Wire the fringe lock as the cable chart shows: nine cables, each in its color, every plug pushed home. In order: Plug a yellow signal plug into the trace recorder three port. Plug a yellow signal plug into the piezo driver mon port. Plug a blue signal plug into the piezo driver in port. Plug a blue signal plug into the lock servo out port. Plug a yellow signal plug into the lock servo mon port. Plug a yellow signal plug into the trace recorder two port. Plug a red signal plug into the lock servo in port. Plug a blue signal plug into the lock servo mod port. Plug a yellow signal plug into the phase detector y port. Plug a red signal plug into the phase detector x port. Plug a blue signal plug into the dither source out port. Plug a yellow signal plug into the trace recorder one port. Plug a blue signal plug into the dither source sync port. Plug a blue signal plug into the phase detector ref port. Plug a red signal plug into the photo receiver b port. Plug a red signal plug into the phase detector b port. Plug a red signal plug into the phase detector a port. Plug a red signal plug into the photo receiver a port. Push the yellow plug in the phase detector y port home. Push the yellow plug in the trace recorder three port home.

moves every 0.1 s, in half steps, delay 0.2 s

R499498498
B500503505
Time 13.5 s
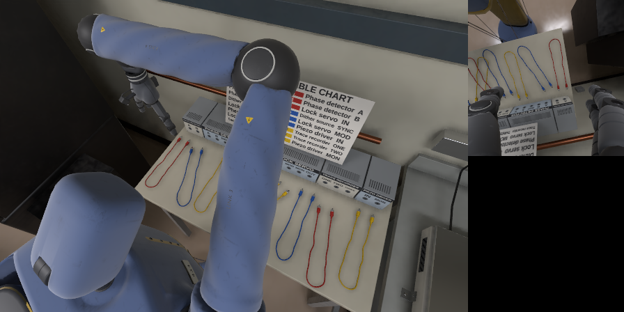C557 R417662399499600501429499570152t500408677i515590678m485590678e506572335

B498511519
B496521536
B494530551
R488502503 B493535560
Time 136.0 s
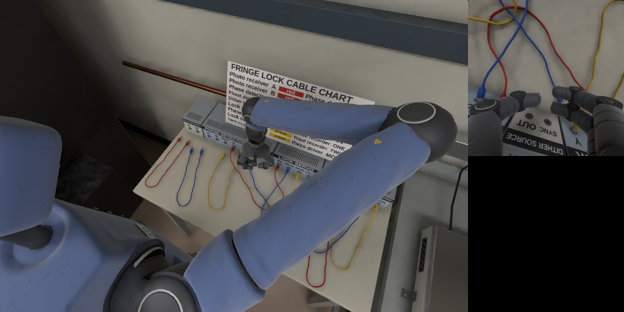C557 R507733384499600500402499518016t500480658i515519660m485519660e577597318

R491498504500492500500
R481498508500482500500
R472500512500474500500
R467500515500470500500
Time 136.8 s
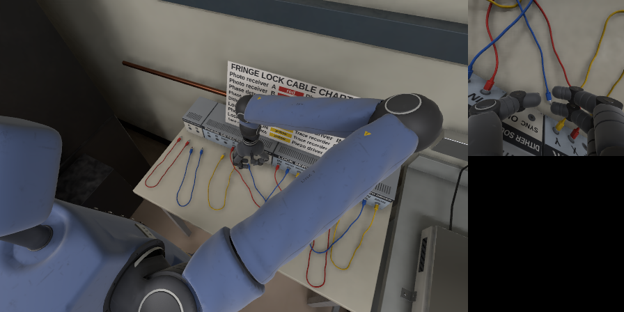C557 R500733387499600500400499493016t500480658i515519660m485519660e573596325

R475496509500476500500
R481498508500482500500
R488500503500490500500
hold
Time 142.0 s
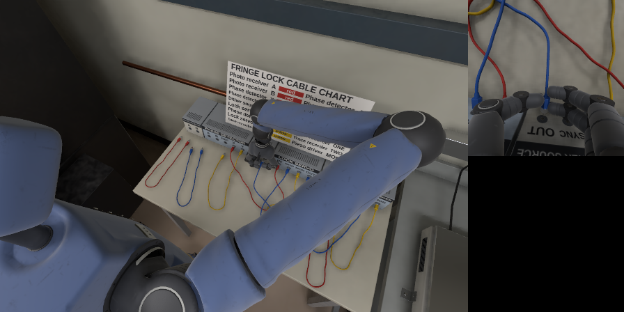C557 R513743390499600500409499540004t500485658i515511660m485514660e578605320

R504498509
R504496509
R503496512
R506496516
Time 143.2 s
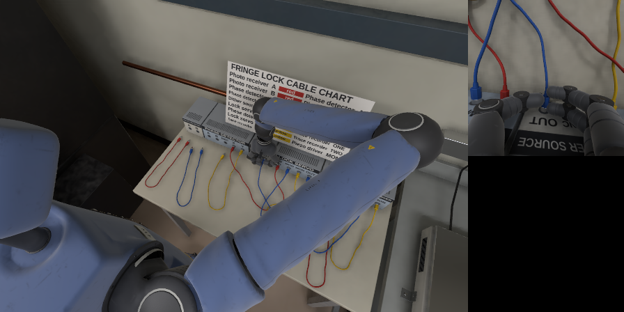C557 R516743394500600502408499540003t500486658i515510659m485512659e578606321

Rt500498500i500505500m500503500
R496494501t500495501i500508501m500506501
R494482499t500494501i500509501m500507501
R492470496t500495501i500506501m500506501
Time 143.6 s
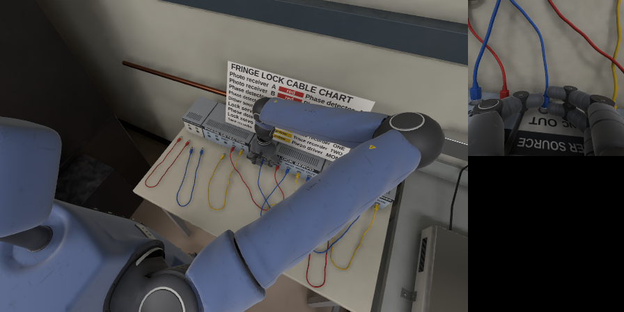C557 R516743394500600502408499540004t500485658i515511659m485513659e578606321

R481456489t500498500i500502500m500505500e495476496
R464452486m500502500e491470501
R436464505t500501500m500499500e475478531
R413482525
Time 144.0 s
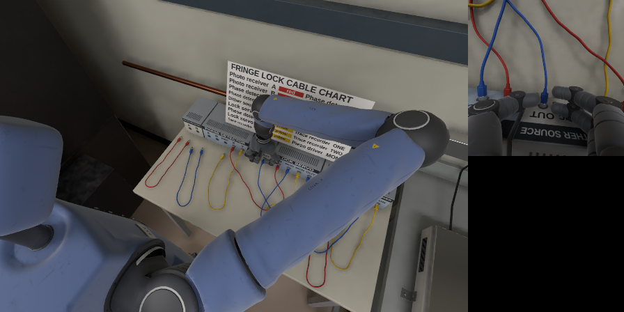C557 R514737393500600503408499540017t500479659i515519660m485520660e578603319

R405494537497500499500
R409500540496502501500
R408500542e444506574
R407496545e440502572
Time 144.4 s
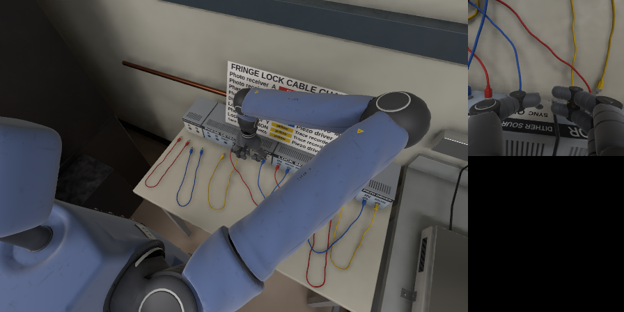C557 R498733397500600502408499540016t500480659i515519660m485519660e570600331

R410496541e442506565
R419498537e448510556
R437498528501500502500e460512541
R457496522e472506526
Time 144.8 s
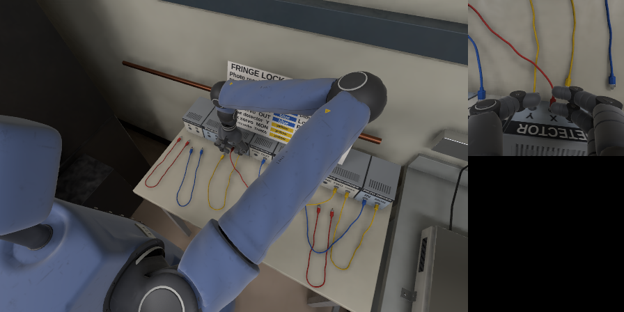C557 R479733406500600501409500541016t500480659i515519660m485519660e556600347

R476496511
hold
R497498499
hold
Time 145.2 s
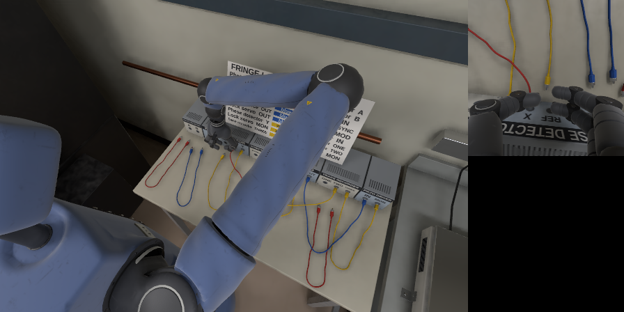C557 R469733411499600501409499541016t500480659i515519660m485519660e549601354

R497498499
hold
R493508493500502500500
R488530482
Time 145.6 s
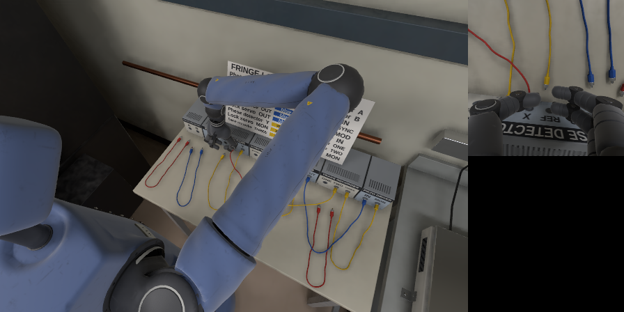C557 R469733412499600501409499541016t500480659i515519660m485519660e549601354

R486546478
R483552482
R486548490
R489544495e492530513
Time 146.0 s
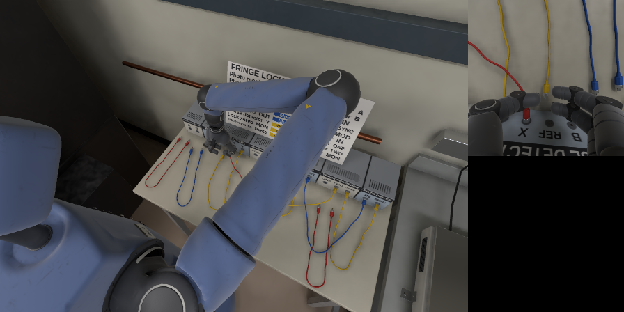C557 R467740408499600501409499542016t500480659i515519660m485519660e549606355

R494534499500500500500e492520510
R497524499e501522504
R499516498
R501512497
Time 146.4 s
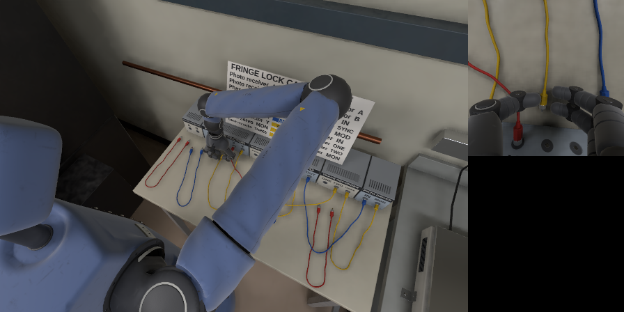C557 R465749408499600500409499542016t500480659i515519660m485519660e547611358

R500506500
hold
Rt500503500i500496500m500496500
Rt500504500i500495500m500495500
R497502499t500504500
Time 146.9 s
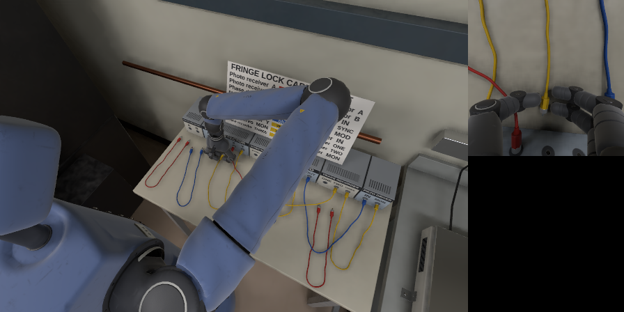C557 R466751408499600501409499542015t500480658i515519660m485519660e547614358

Rt500504500i500495500m500495500
Rt500498500i500495500m500501500
Rm500501500
Ri500495500
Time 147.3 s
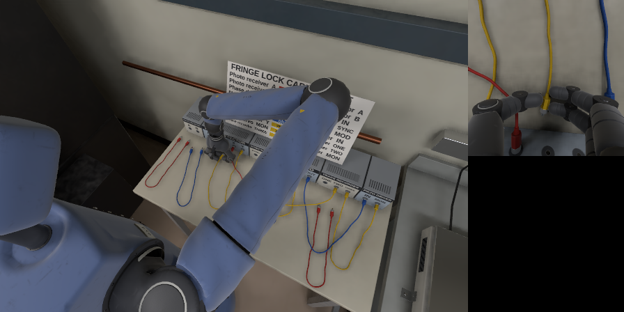C557 R466751408499600501409499542008t500484658i515514660m485515660e547614358

Ri500495500
Ri500499501
R500502500t500506498i500497498m500496498
Rt500512494i500493495m500491496
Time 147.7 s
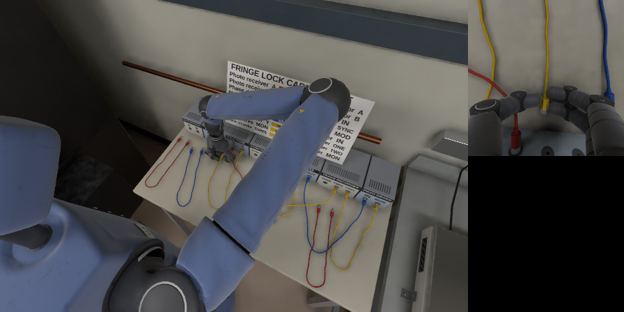C557 R465751408499600501409499542008t500481658i515510660m485515660e547614358

Rt500517491i500489493m500487494
R497496499
R497488499i500488494
R498472494m500488494
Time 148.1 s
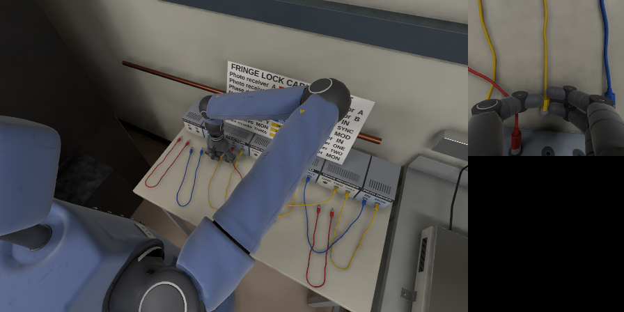C557 R466751408499600501409499542004t500484657i515509659m485514659e547614358

R501456487
R504436478t500514492i500487493m500487494
R510420469e521444467
R525412459t500513493i500489495m500488495e533436452
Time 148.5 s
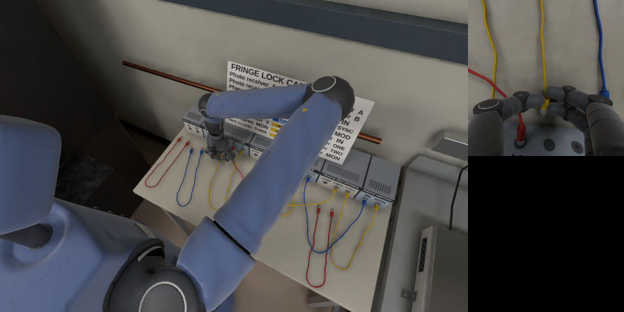C557 R466746406499600501409499542002t500486657i515507659m485513659e549611356

R537410454t500515491i500488493m500487493e541436439
R548416449
R558426447t500516490
R566440441i500488493
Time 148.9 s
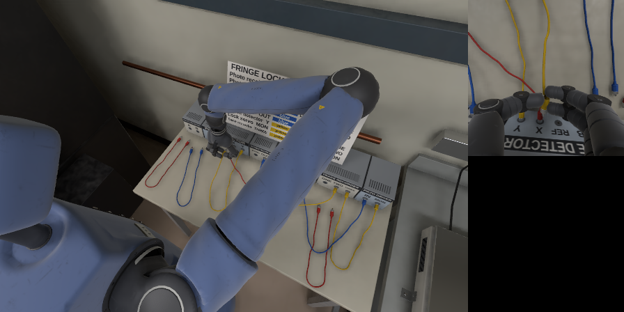C557 R471729398499600502409498542001t500486658i515507660m485512660e556597346

R570450436e559468408
R575458436
R577464439
R583474440
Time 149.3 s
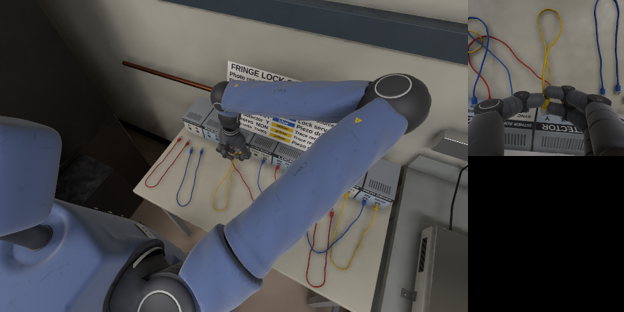C557 R486715386499600502409498542001t500486658i515507660m485513660e568589327

R588480441e551502396
R591494449e548506398
R591506453e544518403
R590516459e540528408
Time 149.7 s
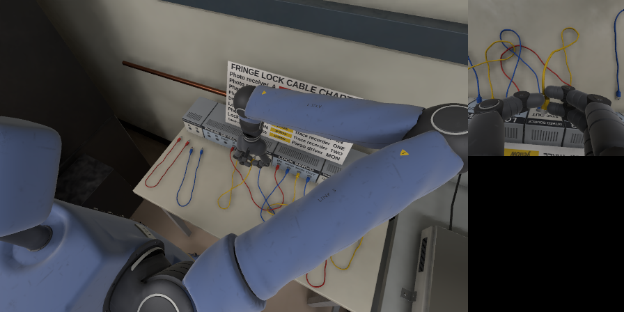C557 R504710373499600501409498542001t500486658i515507660m485513660e581587304

R593522462e534534415
R593530467e532538418
R594536468e529540421
R593540467499498498500e525542426
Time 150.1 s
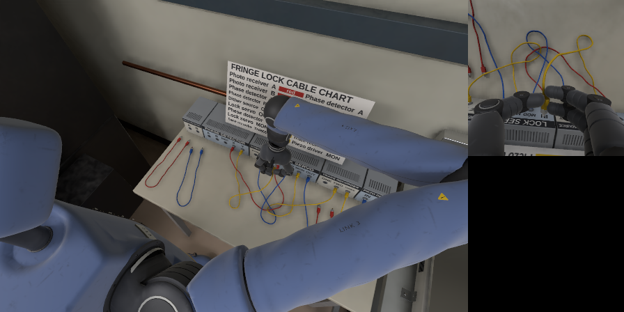C557 R525713363498600501409498542001t500486658i515507660m485513660e589592284

R590540466e522540428
R588542470499500496500e518538437
R589542474500500493500e513534451
R588546480496500486500e508524480
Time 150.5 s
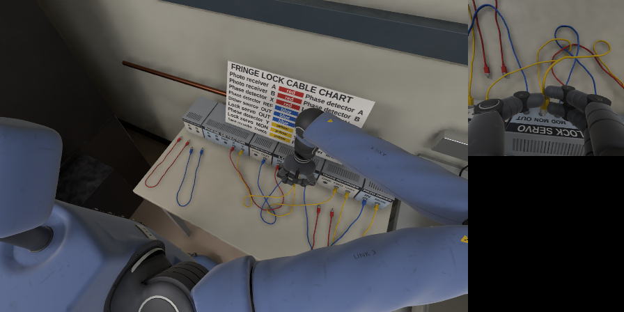C557 R546722356498600500409498541001t500486658i515507660m485513660e595600267

R584548489492500481500e503518512
R570546501492500481500e499514534
R554542509493498483500
R533532514497500488500
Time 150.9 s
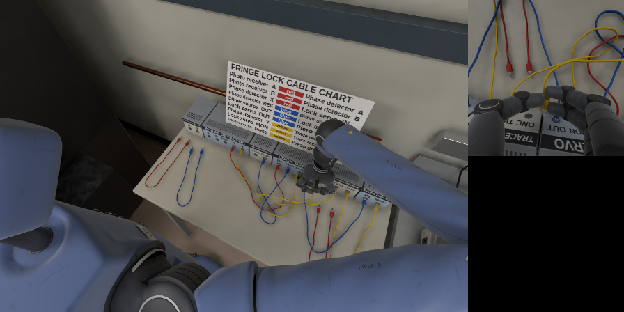C557 R566733352505600497409506541001t500486658i515507660m485513660e597605263

R516522516
R505510511
hold
hold
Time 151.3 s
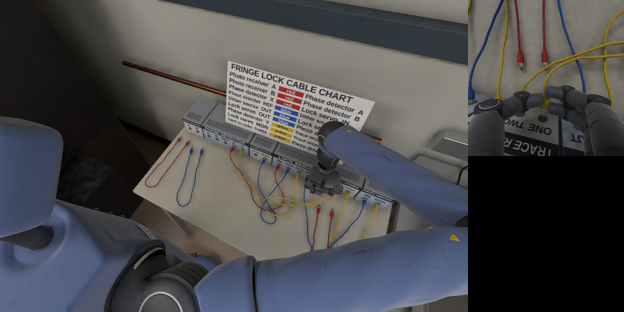C557 R575741354512599494410514541001t500486658i515507660m485513660e596607269

hold
hold
hold
hold
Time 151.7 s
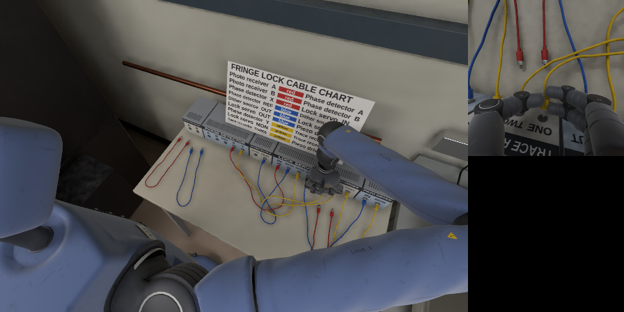C557 R575741355513599494410514541001t500486658i515507660m485513660e596608270

R499500503500502500500
R502502506500506500500
R503502508
R504498509
R502496511
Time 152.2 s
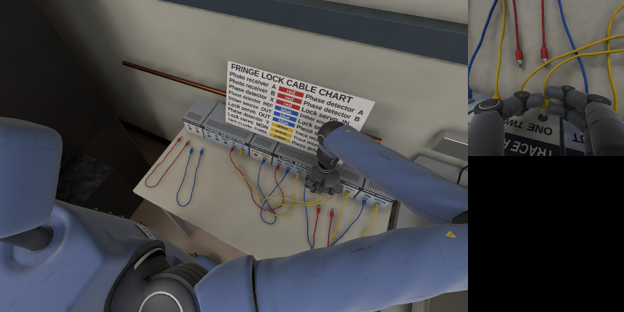C557 R576742356513599493411514543001t500486658i515507660m485513660e596608271

R503496512
R507494517
R507494522
R506494520
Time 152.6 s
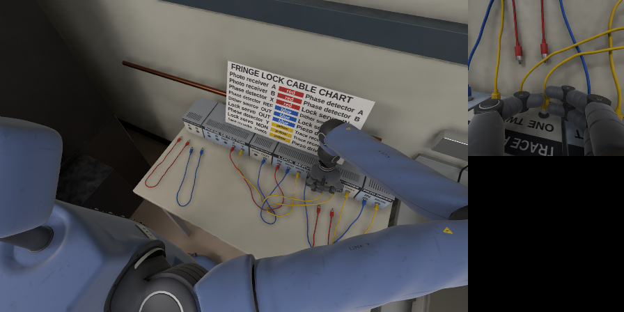C557 R577742358513599493411514543001t500486658i515507660m485513660e596608273

hold
Rt500516490i500487492m500486493
hold
hold
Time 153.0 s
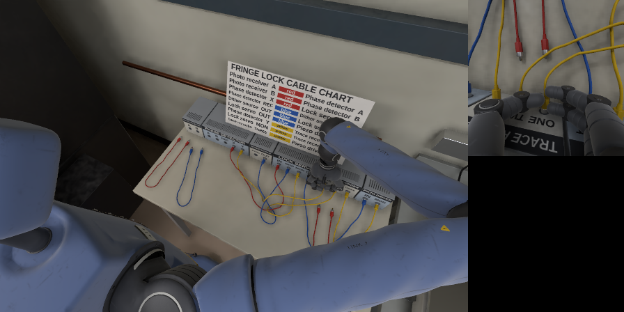C557 R578742359513599493411515543001t500486659i515507660m485513660e596609274

R501494509t500513492i500490494m500488494
R497494502t500505496i500500497m500496497
R496494501t500496500i500509499m500504499
R496492501t500494501i500511500m500506500
R493484500t500494500i500511500m500507500
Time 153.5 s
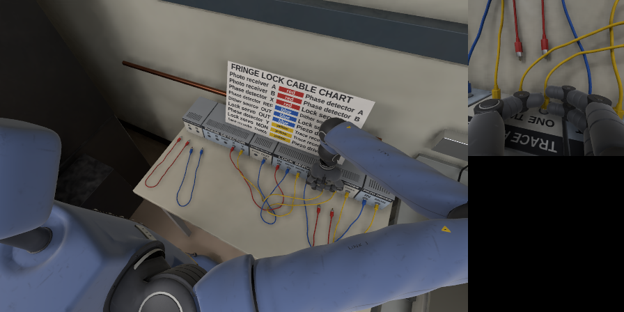C557 R578742359513599494411514543003t500485659i515509660m485513660e596609274

R491474497i500505501m500506501
R477462494t500499499
R459456493m500501500
R437464506498498501500m500499500e491478526
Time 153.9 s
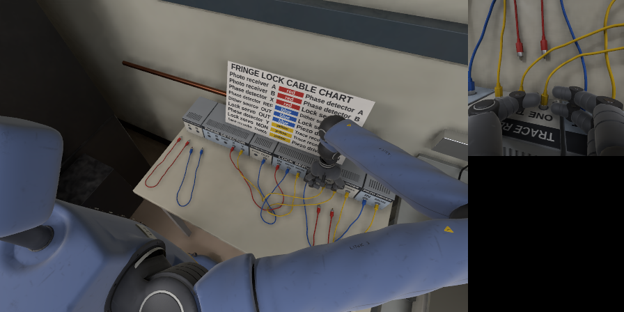C557 R576739359513599494411514543017t500479659i515519660m485520660e596608273

R415480523498496501500e487482552
R403490538499492503500e482488570
R399496543501492504500m500499500
R399500543501492504500
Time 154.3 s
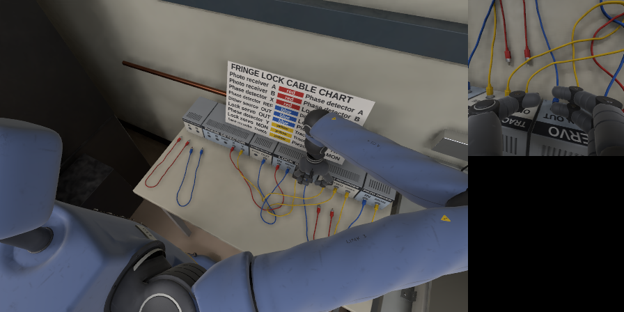C557 R562733362513599494410514541017t500480658i515519660m485519660e594603278

R399502543501490504500e476502579
R396500546501490504500e471498582
R394496547502492503500e470498578
R396496546501492504500e467502577
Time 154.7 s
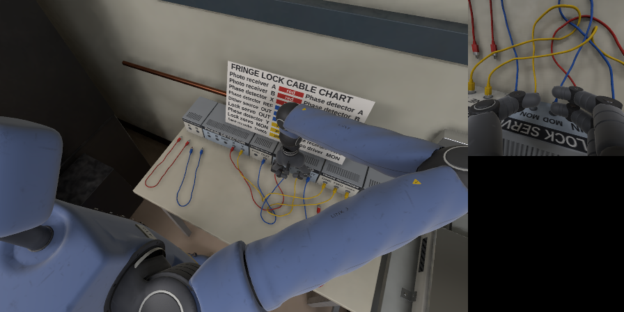C557 R540733372511599495407512535016t500480658i515519660m485519660e589602296

R400496545502492506500e463504575
R402496548502492506500e461504574
R401500549502492503500e457506577
R401500549502490503500e455510576
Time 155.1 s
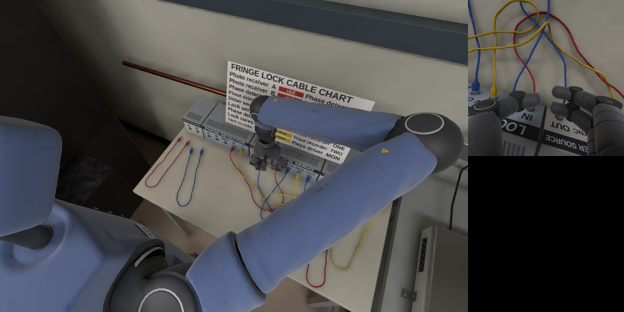C557 R518733382508600496405509529016t500480658i515519660m485519660e580601315

R404498547501490504500e455508569
R404494547501492504500e452508568
R401498549502492503500e447510569
R398498549503492505500e442508568
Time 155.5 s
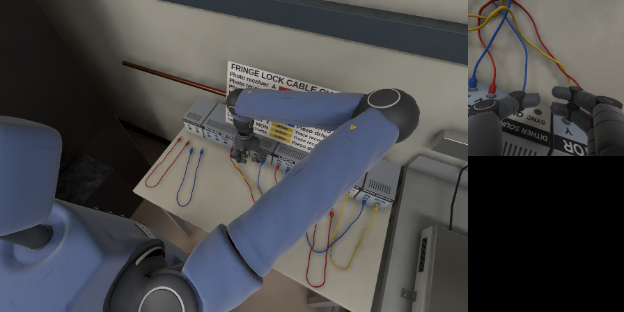C557 R498733393506600497403506523016t500480658i515519660m485519660e569601332

R396496546502492503500
R399494546502490503500
R398498549501490504500
R401500547501492504500e435512558
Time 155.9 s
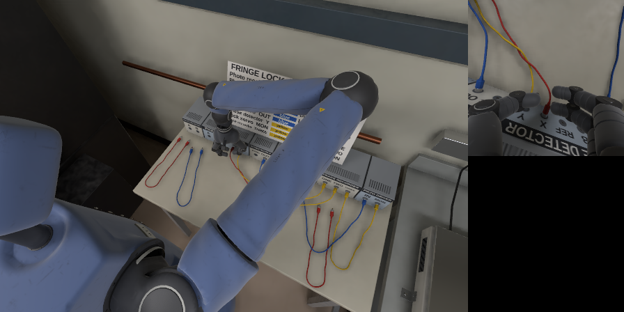C557 R476733404504600498401504517016t500480658i515519660m485519660e555602349

R401500542503492505500e435510553
R407498541503492505500e436510548
R413498539502492503500
R427498534502494503500
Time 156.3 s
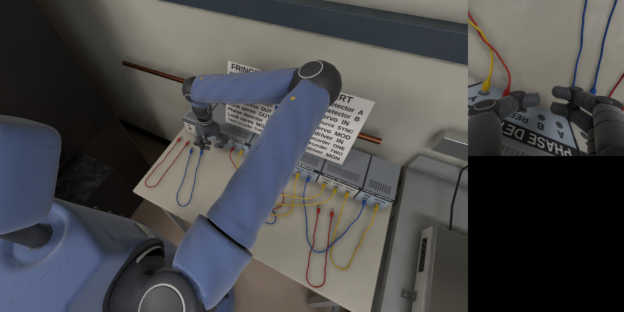C557 R455733414501600499401501510016t500480658i515519660m485519660e540604362

R443498526502496503500
R467498515
hold
hold
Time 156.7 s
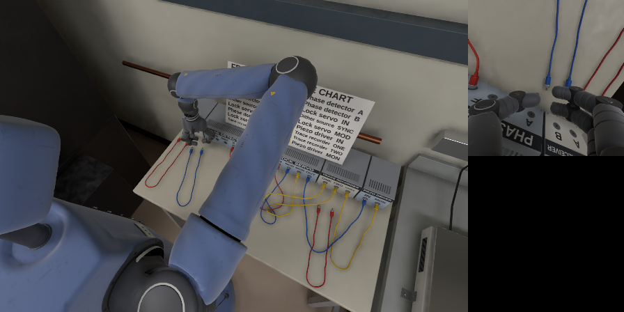C557 R441733421499600500400499506016t500480658i515519660m485519660e528606370

hold
hold
R497520485
R498542472500504500500
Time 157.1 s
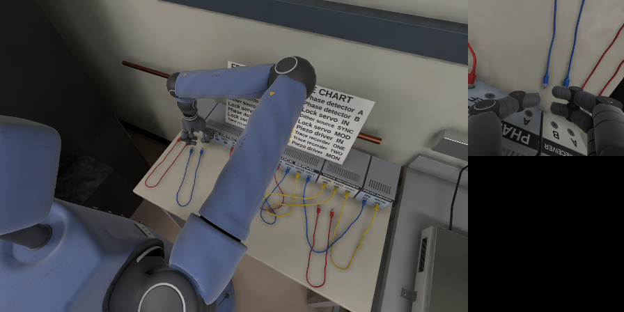C557 R440733421499600500400499506016t500480658i515519660m485519660e527606371

R498550472
R498548482e499530506
R498544489e493526507
R496534498e499528506
